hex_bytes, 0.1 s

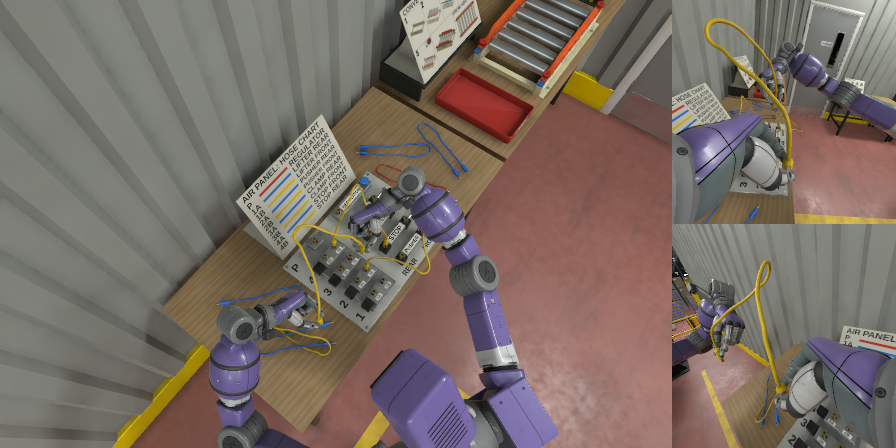R 42 1177 486, -10 71 -69, -99 0 15, 2, tips 14 34 123, 16 57 125, 7 45 62, -10 43 56. L -72 1177 293, 63 73 -26, -38 1 -92, 2, tips 15 -35 124, 16 -59 126, 6 -46 63, -10 -43 56. Base. Camera 2370, -2 90 43, 100 2 0

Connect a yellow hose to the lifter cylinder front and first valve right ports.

800800800800800800FFF800800800800800800800800800800800800800800800800800800FFF80080080080080080080080080080080080083073F811
